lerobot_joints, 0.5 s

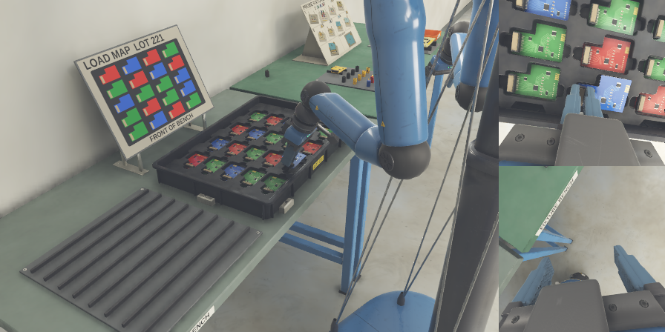R joints 51 -11 121 10 -86 -23, 341 -474 114, 39 -20 -90, -45 -89 0, 94. L joints -12 -24 123 -10 -81 31, 360 196 68, 35 11 -93, 33 -95 1, 10. Torso joints 799. Base. Camera -486 962 729, 69 -51 -51, -62 -79 -4
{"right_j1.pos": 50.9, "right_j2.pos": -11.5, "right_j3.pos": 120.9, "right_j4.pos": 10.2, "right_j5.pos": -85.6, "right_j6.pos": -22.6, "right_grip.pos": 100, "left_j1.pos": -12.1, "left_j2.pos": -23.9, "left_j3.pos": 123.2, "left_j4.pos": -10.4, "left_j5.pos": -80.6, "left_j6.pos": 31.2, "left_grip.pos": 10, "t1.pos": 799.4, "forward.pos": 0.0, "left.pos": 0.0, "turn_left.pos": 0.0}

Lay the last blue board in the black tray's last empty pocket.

{"right_j1.pos": 50.9, "right_j2.pos": -11.5, "right_j3.pos": 120.9, "right_j4.pos": 10.2, "right_j5.pos": -85.6, "right_j6.pos": -22.7, "right_grip.pos": 100, "left_j1.pos": -12.0, "left_j2.pos": -24.0, "left_j3.pos": 122.2, "left_j4.pos": -10.3, "left_j5.pos": -79.4, "left_j6.pos": 31.3, "left_grip.pos": 0, "t1.pos": 799.4, "forward.pos": -0.1, "left.pos": -0.1, "turn_left.pos": 0.0}
